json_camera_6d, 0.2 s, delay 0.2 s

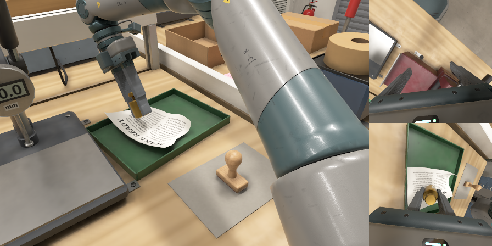R -108 -31 684, 37 91 19, 57 -6 -82, 41. L -460 126 135, 4 82 57, -17 57 -81, 128. Camera 409, -3 -82 -57
{"right": {"position": [-0.108, -0.031, 0.684], "rotation": [0.734, -0.409, 0.543, 0.570, -0.065, -0.819], "gripper": 0.041}, "left": {"position": [-0.460, 0.126, 0.135], "rotation": [0.985, 0.066, -0.159, -0.168, 0.565, -0.808], "gripper": 0.128}}

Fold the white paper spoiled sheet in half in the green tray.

{"right": {"position": [-0.109, -0.016, 0.697], "rotation": [0.733, -0.408, 0.545, 0.572, -0.066, -0.818], "gripper": 0.025}, "left": {"position": [-0.459, 0.126, 0.134], "rotation": [0.985, 0.065, -0.159, -0.168, 0.565, -0.808], "gripper": 0.128}}
